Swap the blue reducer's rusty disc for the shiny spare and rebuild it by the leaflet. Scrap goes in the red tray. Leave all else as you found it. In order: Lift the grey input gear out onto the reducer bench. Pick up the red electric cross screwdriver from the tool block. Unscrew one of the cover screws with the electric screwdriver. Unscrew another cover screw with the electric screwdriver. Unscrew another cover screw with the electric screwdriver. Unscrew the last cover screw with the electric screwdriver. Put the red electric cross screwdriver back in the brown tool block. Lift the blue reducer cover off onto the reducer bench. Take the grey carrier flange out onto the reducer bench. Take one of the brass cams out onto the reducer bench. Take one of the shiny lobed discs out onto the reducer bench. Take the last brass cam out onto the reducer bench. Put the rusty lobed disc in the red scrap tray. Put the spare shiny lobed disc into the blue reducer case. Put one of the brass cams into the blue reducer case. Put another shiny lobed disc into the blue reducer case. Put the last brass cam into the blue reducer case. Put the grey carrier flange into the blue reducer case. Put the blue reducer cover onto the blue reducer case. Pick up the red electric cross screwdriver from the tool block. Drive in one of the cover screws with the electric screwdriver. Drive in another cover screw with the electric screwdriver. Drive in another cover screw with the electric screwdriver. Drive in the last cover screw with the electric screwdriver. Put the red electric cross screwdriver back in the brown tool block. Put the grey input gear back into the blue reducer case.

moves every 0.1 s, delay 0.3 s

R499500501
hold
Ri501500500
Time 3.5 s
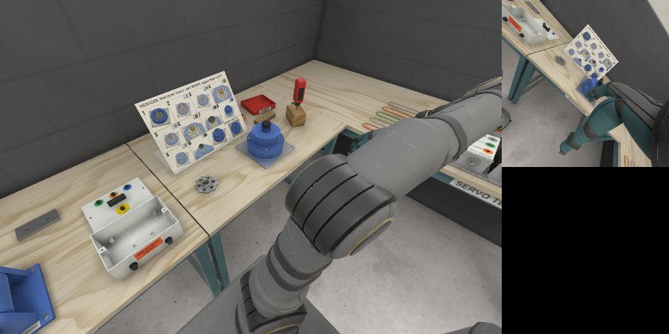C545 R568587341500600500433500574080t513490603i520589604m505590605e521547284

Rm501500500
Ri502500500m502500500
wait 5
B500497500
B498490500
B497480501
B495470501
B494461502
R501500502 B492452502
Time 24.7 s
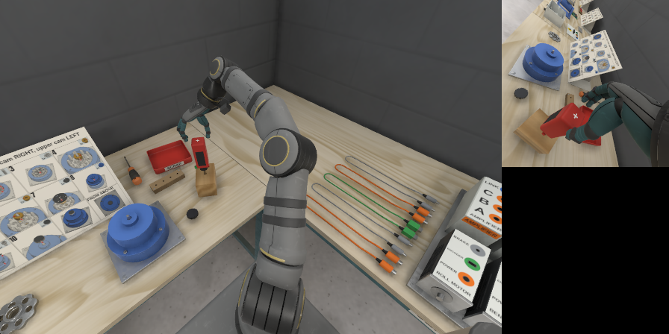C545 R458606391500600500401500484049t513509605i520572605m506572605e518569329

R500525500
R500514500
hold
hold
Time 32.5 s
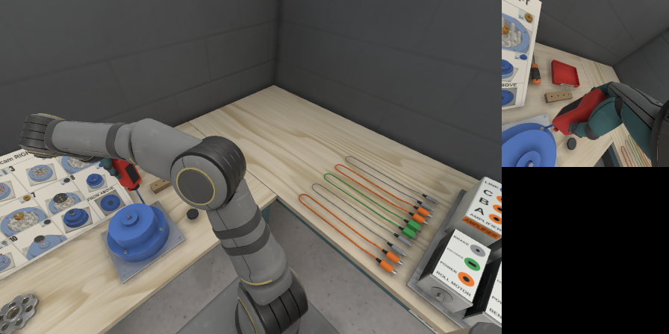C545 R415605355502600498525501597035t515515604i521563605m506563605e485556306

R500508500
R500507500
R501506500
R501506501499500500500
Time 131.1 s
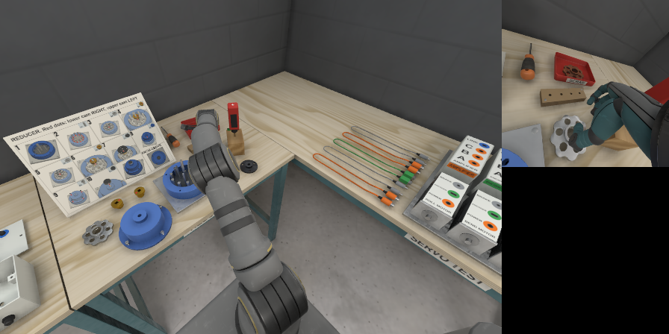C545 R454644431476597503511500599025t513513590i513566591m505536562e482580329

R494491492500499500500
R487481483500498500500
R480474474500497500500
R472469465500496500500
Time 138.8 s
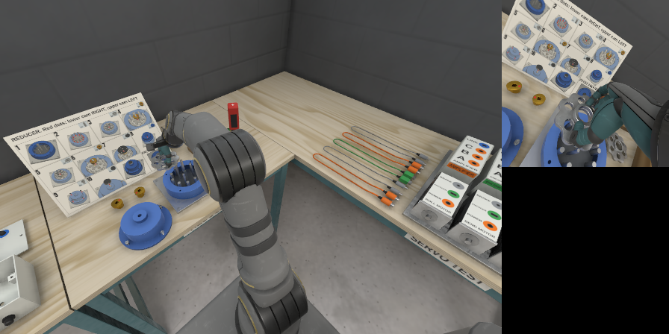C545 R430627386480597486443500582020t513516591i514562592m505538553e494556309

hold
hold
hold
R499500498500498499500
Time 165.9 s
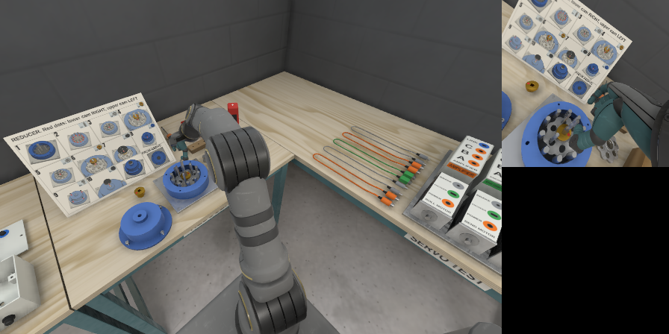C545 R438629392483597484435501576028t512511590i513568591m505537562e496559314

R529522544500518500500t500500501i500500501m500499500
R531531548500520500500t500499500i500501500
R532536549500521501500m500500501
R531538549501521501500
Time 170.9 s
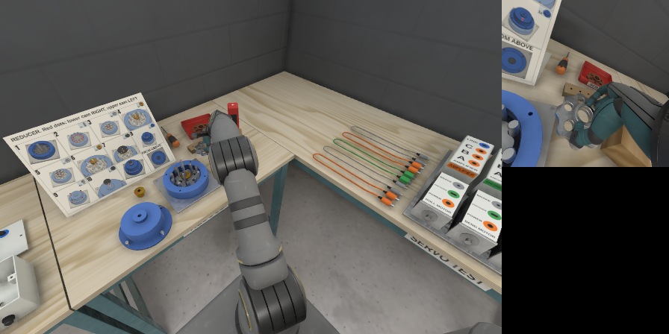C545 R453643422476597493469500595021t513516591i514561591m505538553e492575330

R474474451499482500500
R475489452499483500500
R477501457499485500500
R483508467500489500500
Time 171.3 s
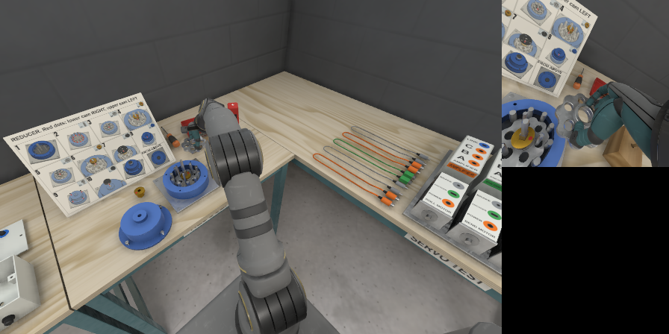C545 R446629408478597489453499588021t513516591i514561591m505538553e494564320

R489508479500493500500
R494506489
hold
hold
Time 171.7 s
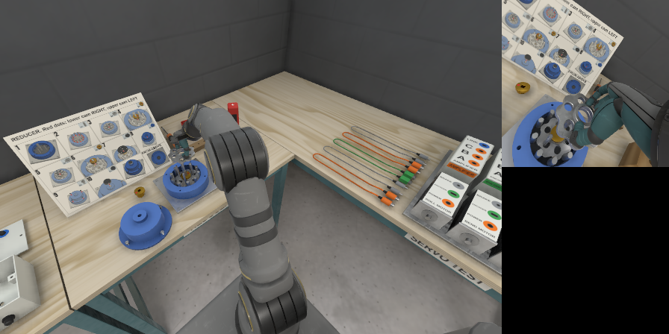C545 R439629394480597486439499579021t513516591i514561591m505538553e495559314

hold
R501498500
R501499500500499499500
R501503500499499499500
R500510500499499498500
R500520500499500498500
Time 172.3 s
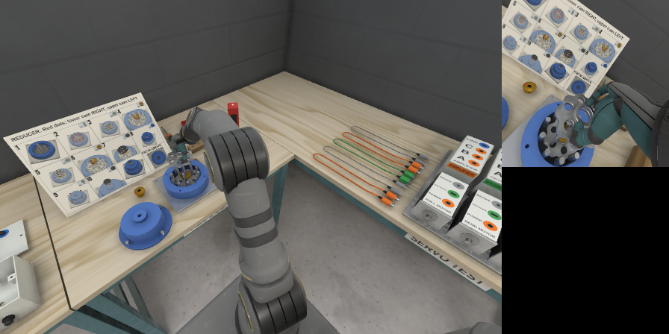C545 R438630392480597485438499578021t513516591i514561591m505538553e495558313

R500528500499500498500
R500530500
R500527500500500499500
R500524500
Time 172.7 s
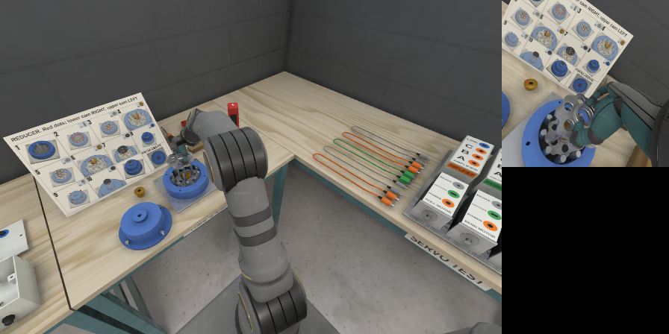C545 R438633392482597484437501578021t513516591i514561591m505538553e495559314

R499522499
R500519500t502513495i502488496
R500516499
R499512499
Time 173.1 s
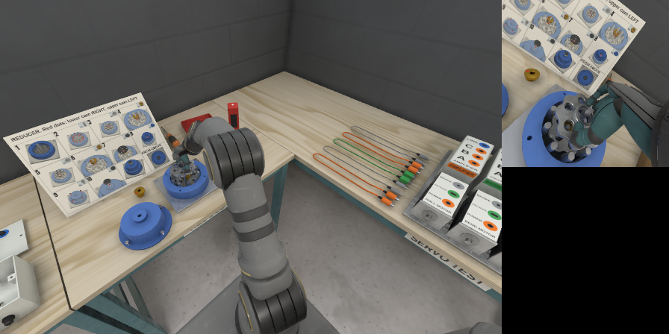C545 R438644392483597483437503578021t513516591i514561591m505538553e494562318

R499510499
R499506499
hold
hold
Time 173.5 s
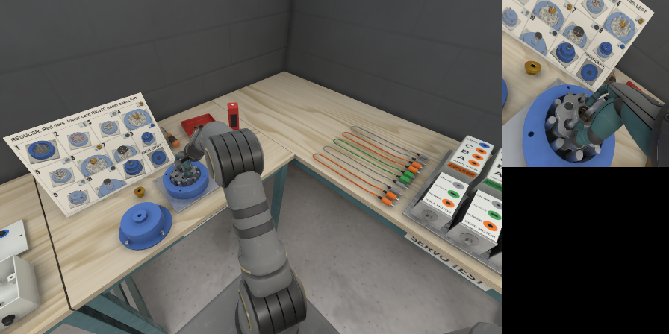C545 R437650392483597484437502578020t514516591i514561592m505538553e494564320

hold
R499500499t501506498i501493498
Rt501500500i500499500
Rt500499500i500501500
Rt500498500i500502500
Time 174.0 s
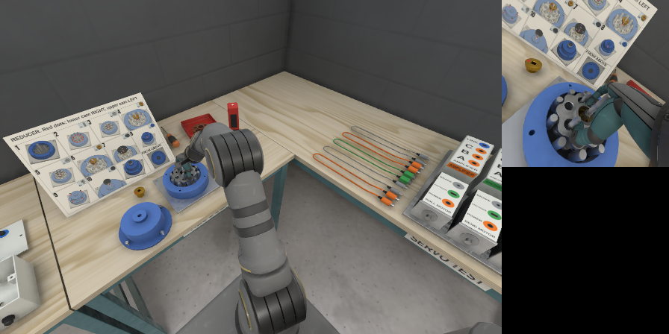C545 R437652392483597483437502578020t514516591i514562592m505538552e494565321

Rt500497500i500502500
Rt499497500i500503500
Rt499497500
Rt499497500
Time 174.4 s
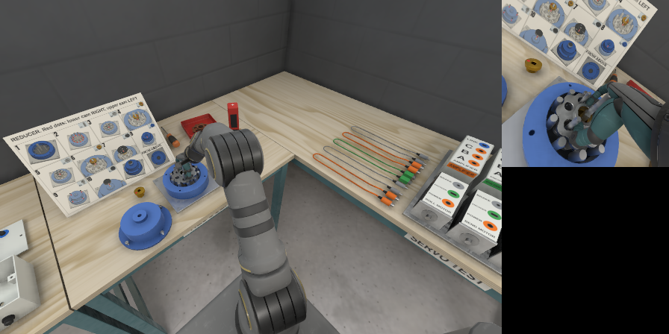C545 R437652392483597484437502578023t513515591i514563592m505538552e493565321

R500497499t501498500
R500491499t501500500
R500480499t501501500
R499467499
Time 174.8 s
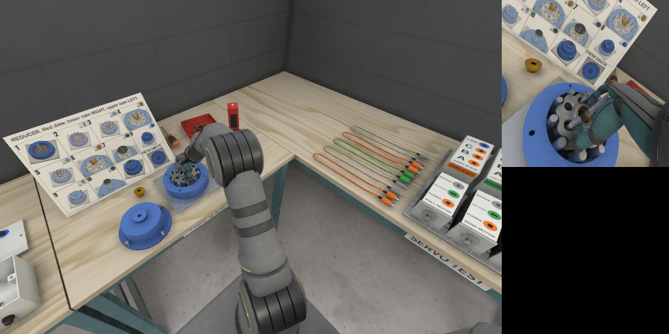C545 R437652392483597484437502578027t512512591i514566592m505538552e493565321

R499457499t501501500
R499450499
R498453499t500499500i499502500m500498503
R498464500500499500500i499502499m500500505
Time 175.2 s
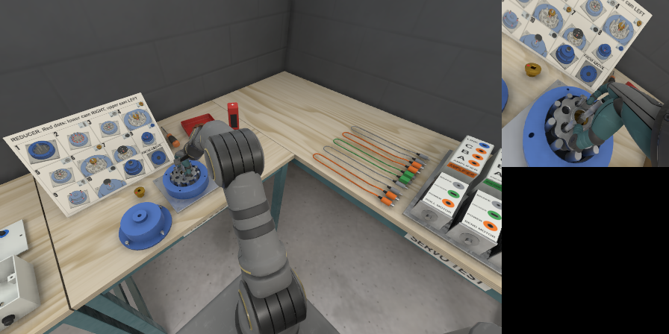C545 R437646391483597483437502578027t513512591i514566592m505538553e494563319

R492481498500497500500m500500506
R482497495500494500500m500500505
R469511492500492501500m500500504
R457522488500490501500m500500503
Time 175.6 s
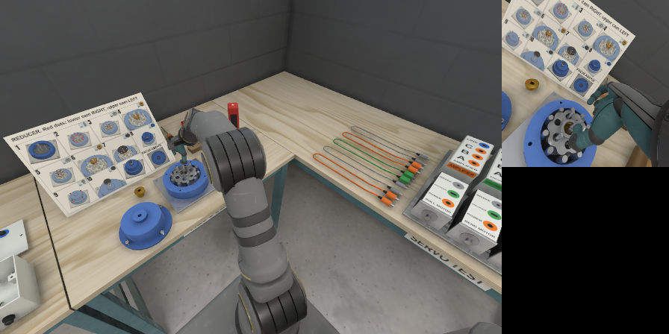C545 R437631391483597484437502578028t513511591i513568592m505537555e494559313

R448529485500488501500m500500502
R443533483500488501500
R443533483500488501500
R447532485500489502500
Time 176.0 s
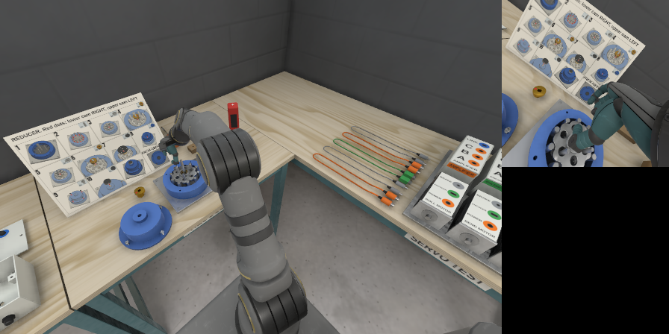C545 R428632389484597482431502572029t513511591i513568591m505537561e491561315

R456527488500490502500
R469520491500492502500
R482511494501494501500
hold
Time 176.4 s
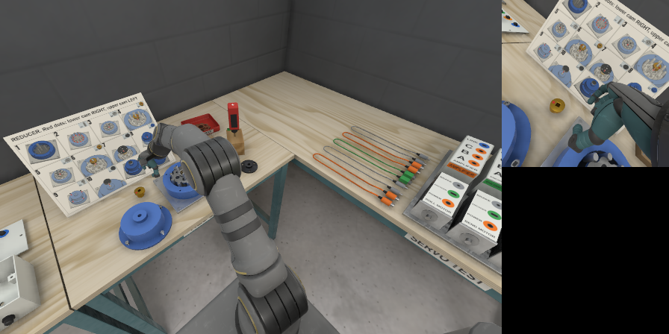C545 R409644383486597480421502561029t513511591i513568591m505537562e482570321

hold
hold
hold
R498503499
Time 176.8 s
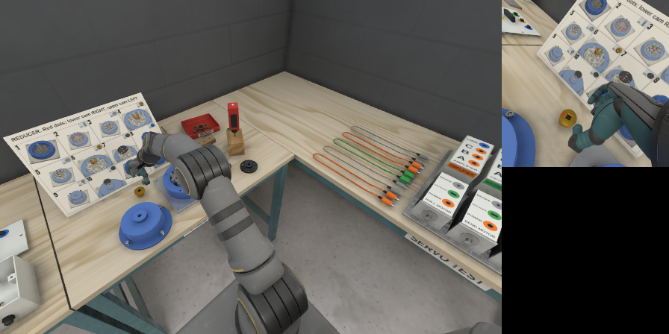C545 R400649380487597479416500554029t513511591i513568591m505537562e478576323

R496508498
R493517495499501500500
R491524494
R492527495
R495525497500501500500
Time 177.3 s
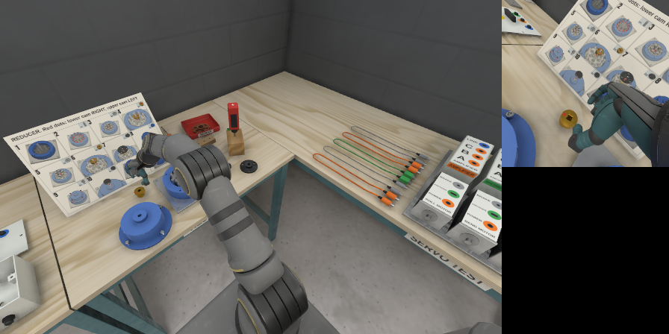C545 R400650380487597479416500554029t513511591i513568591m505537562e478576323

R499520499
R500516499
R500509500
hold
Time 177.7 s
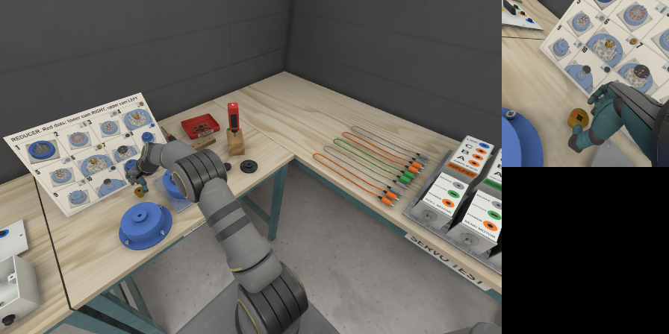C545 R397659378487597479417501555029t513511591i513568591m505537562e476580325

hold
Rt500503500i500497500
Rt500506499i500495500
hold
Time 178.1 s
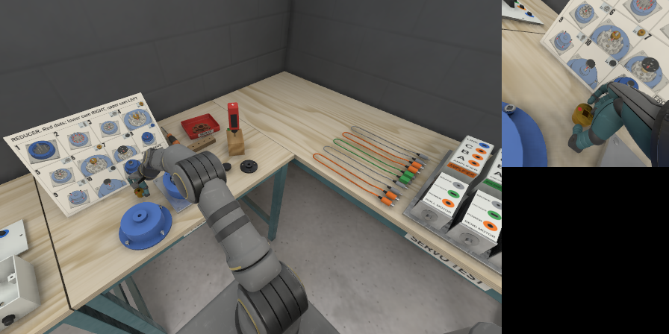C545 R397663378486597479417501556029t513511591i513568591m505537562e475582326

Ri501495500
Rt500499500i501495500
Rt500497500i500499500
Rt500502500i500497499m500500499
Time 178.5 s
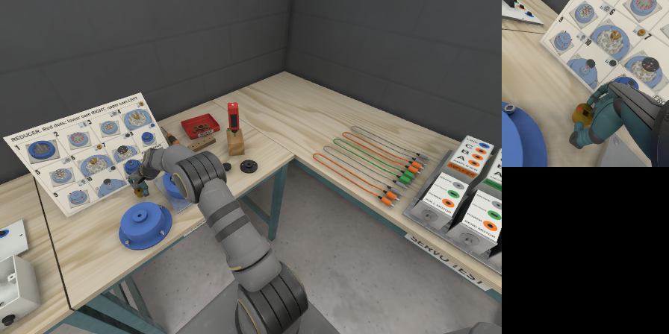C545 R397663378486597479417501556022t513516590i513564591m505537562e475582326

Rt501508499i501494498m500500497
Rt501510498i502490496
Rm500500497
Rt501511497i502489496m500500497
hold
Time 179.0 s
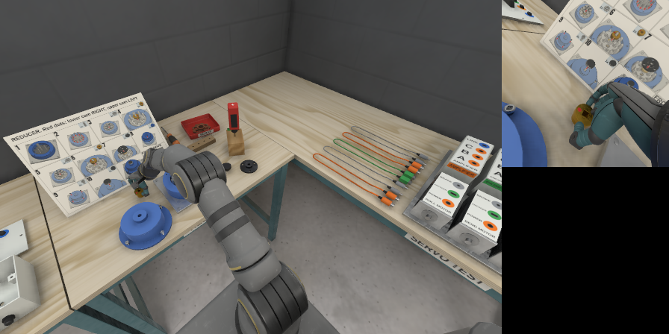C545 R397663378486597479417501556020t513516590i514561591m505537561e475582326

Rm500500497
hold
R501499500
R501494500i501488496m500500498
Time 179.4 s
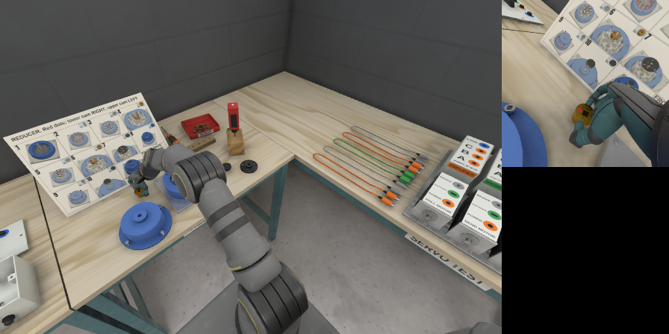C545 R397663378486597479417501556020t514516590i515561591m505537557e475582326

R502487500
R507477502500501500500
R514468505500502500500
R525458509500505500500
R534452512500507500500
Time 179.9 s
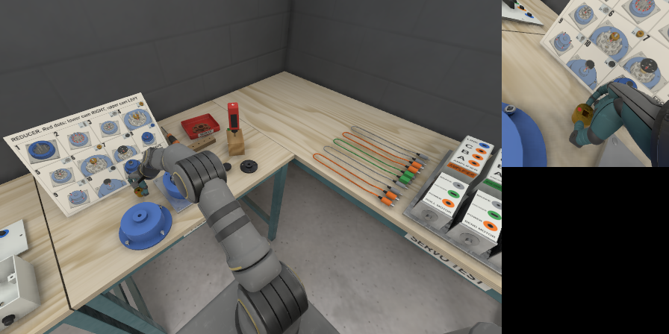C545 R397661378486597479417500556020t514517591i514561591m505537554e476581325

R543450514500510500500e522465481
R548451516500511500500
R552456518500512500500
R555461519500513500500
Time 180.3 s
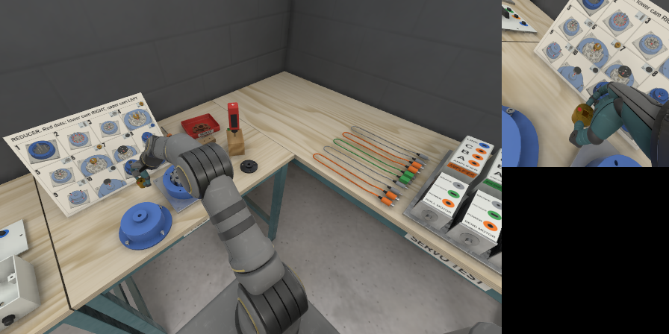C545 R404649380485597480420500560020t514516591i514561591m505537554e481573322

R556470519499513500500
R554479518499512500500
R543489514499509499500
R530496510500506499500
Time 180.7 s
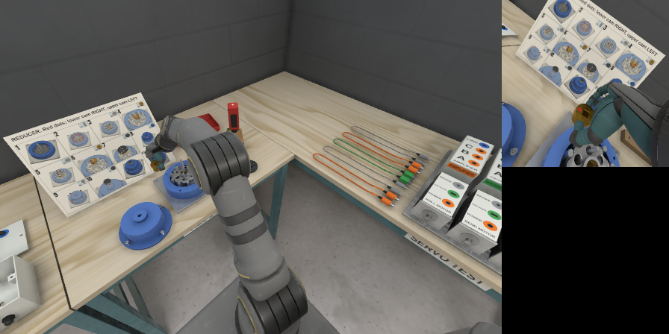C545 R421633386482597482429500570020t514516591i514561591m505537554e489562316

R516500505
hold
R502500501
hold
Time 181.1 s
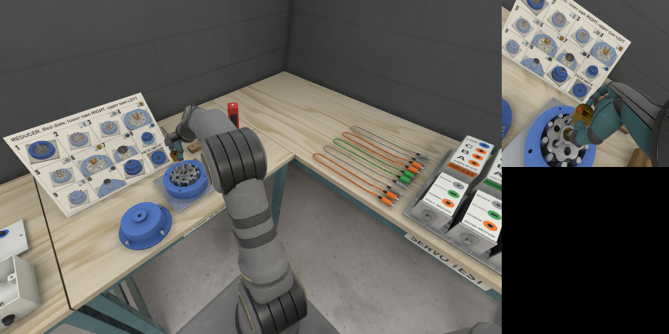C545 R436628391480597484438500578020t514516591i514561591m505537554e494558313

hold
R499501500500499500500
R499503501500498500500
R499506501
R499509501
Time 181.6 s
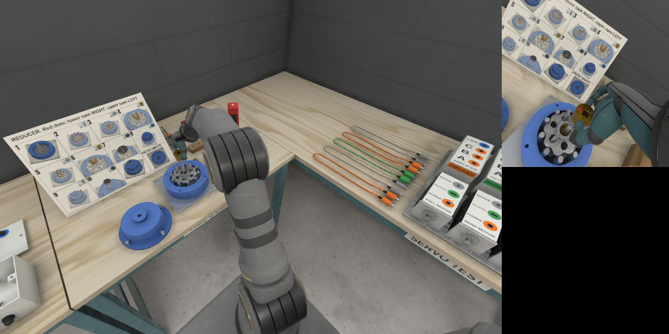C545 R438628392480597484439500579020t514516591i514561591m505537554e495558313

R500514500
R500519500
R500525500
R500529500
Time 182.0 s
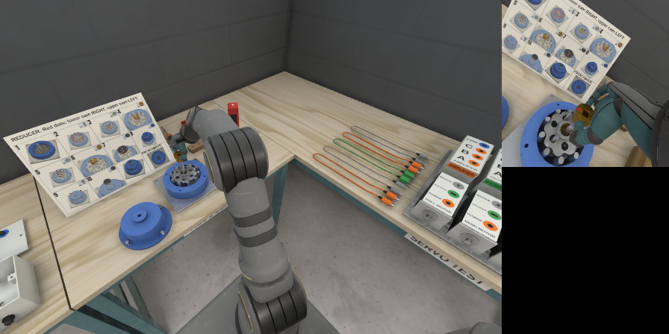C545 R438631392481597484437500578020t514516591i514561591m505537554e495559314

R500529500500500501500
R501526501
R500521500
R500518500
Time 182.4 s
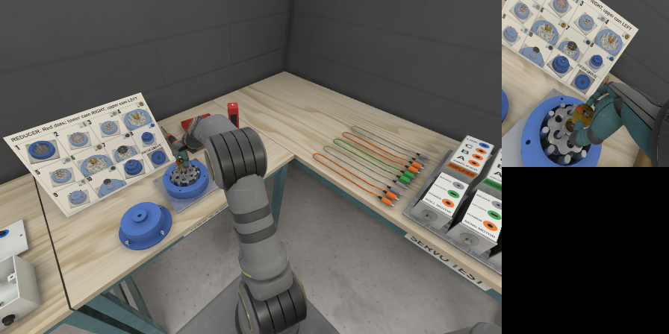C545 R437640392481597484437500578020t514516591i514561591m505537554e495561316

R499515500
R500513500
R500507501
hold
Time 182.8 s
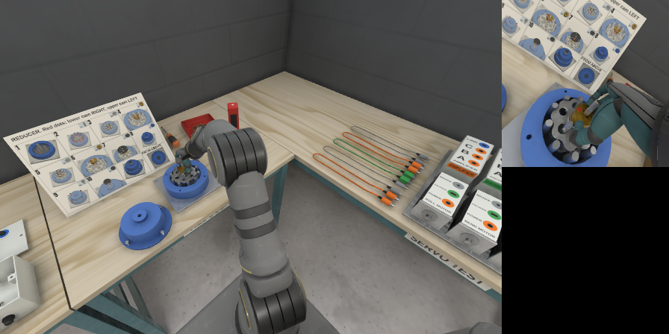C545 R437647392480597484437500578020t514516591i514561591m505537554e495563320

hold
Rt499508497i501491497m500501499
Rt500503499i501497499m500500499
Rt500499500i500501500m500499500
Rt500498500m500499501
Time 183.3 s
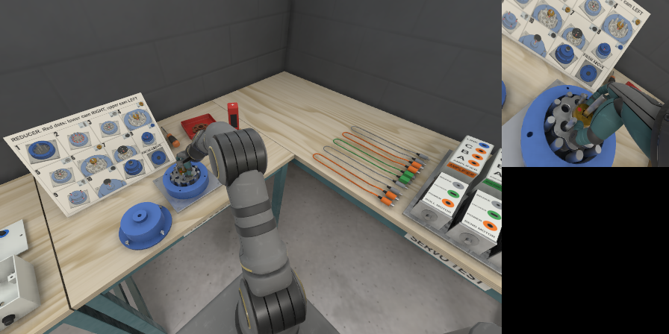C545 R437650392480597484437500578020t514516591i514561591m505537553e495564321

Rt500497500i500502500
R500501500t500497500i500502500
Rt499495500i499506500m500500501
Rt498496500m500500505
Rt499498500
Rm500500505
R500498500t500501500m500500504
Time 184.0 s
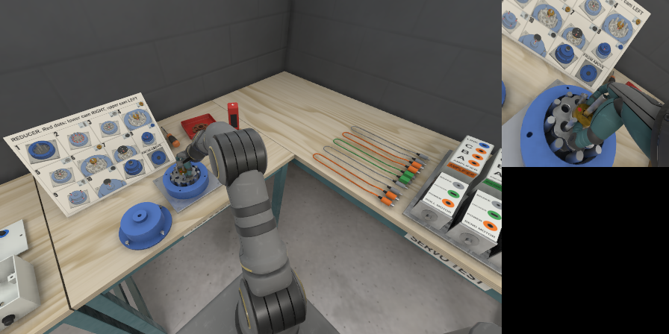C545 R437650392480597484437500578026t514512591i514564592m505537554e495564321

R500493500m500500503
R500486500m500500502
R500473500
R500462501
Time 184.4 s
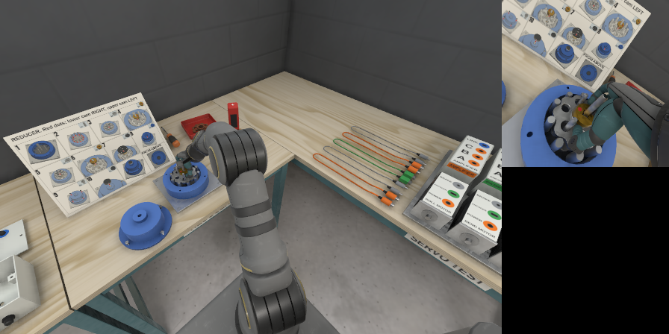C545 R438650392480597484437500578029t513510591i513568592m505536560e495564321

R500454500
R501455500t501503500i501497500
R504465501i500498499
R509478504t501507499i501494499m500500499
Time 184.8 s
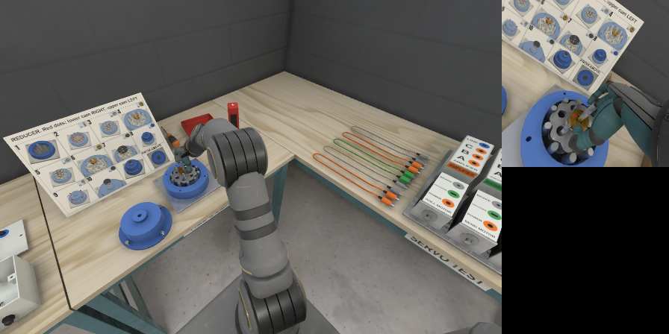C545 R437642392480597484437500578029t513511591i513568592m505536562e495562318

R520493508500501500500t500501500i500498500m500500501
R533504513500502500500t500504499i501495499m500500499
R547514518t500498500i500502501m500500501
R556519522500502500500
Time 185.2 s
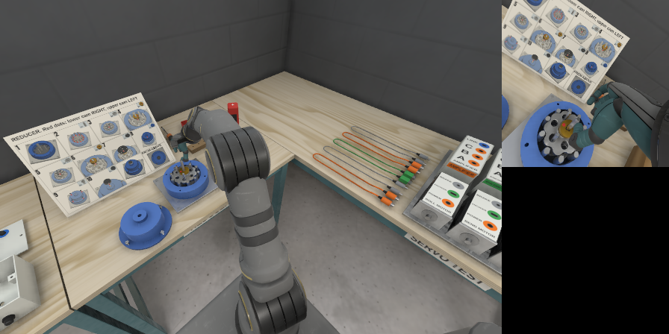C545 R439630393480597484437500578024t513514591i513565591m505536562e496559314

R561522523500502499500
R562523523500502499500
R562523523500502500500
R562524523500502500500
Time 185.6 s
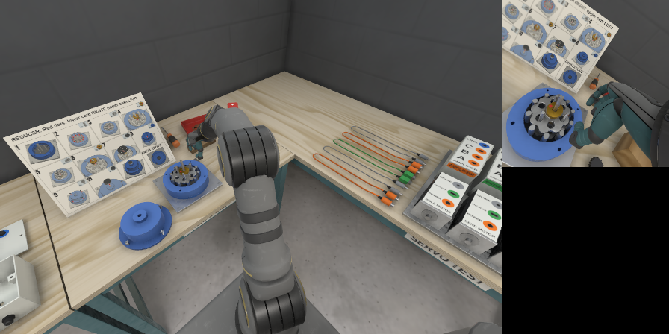C545 R452633398480597485439499579022t513515590i514564591m505536562e500559316

R562524523500503500500e518518521
R562524523
R558523522500502500500
R553521520500502500500
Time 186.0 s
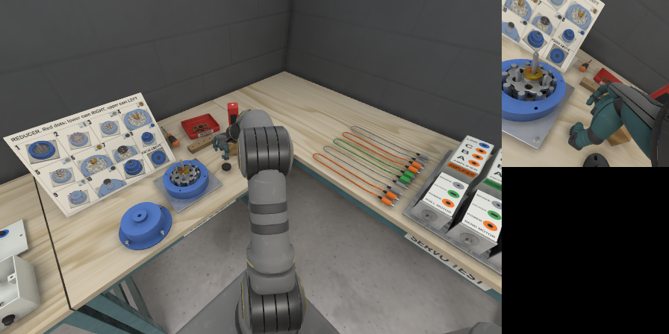C545 R474641406479597485441500580024t514514590i514565592m505536562e507563323

R541516515500502500500
R528511510
R514505505
R506502502
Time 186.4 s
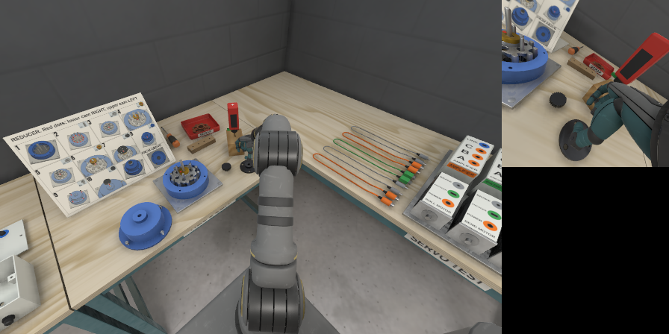C545 R494649414479597485443500582024t514514590i514565592m505536562e514571330

R501500501
hold
hold
hold
